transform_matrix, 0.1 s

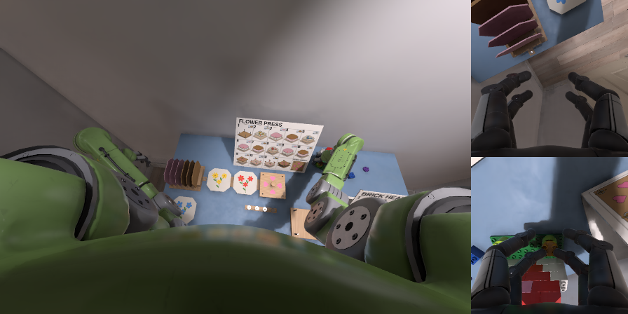R 476 -446 828, 2 -1 -100, 42 91 0, 42, tips 18 -29 147, 18 29 146, -18 14 143, -18 -14 143. L 291 473 991, -1 0 -100, -89 45 0, 58, tips 19 37 146, 18 -37 147, -18 -37 147, -18 37 146. Base. Camera 93 6 1666, 41 4 -91, 11 -99 0
right matrix: -0.906 0.423 0.022 0.476 0.423 0.906 -0.006 -0.446 -0.022 0.004 -1.000 0.828; gripper: 0.042; thumb: 0.018 -0.029 0.147; index: 0.018 0.029 0.146; middle: -0.018 0.014 0.143; ring: -0.018 -0.014 0.143
left matrix: -0.449 -0.894 -0.006 0.291 -0.894 0.449 -0.002 0.473 0.005 0.005 -1.000 0.991; gripper: 0.058; thumb: 0.019 0.037 0.146; index: 0.018 -0.037 0.147; middle: -0.018 -0.037 0.147; ring: -0.018 0.037 0.146
base: 0.000 0.000 0.000

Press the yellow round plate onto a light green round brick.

right matrix: -0.906 0.423 0.022 0.476 0.423 0.906 -0.006 -0.446 -0.022 0.004 -1.000 0.826; gripper: 0.043; middle: -0.018 0.001 0.137; ring: -0.018 -0.001 0.137
left matrix: -0.449 -0.894 -0.005 0.291 -0.894 0.449 -0.002 0.473 0.004 0.004 -1.000 0.991; gripper: 0.057
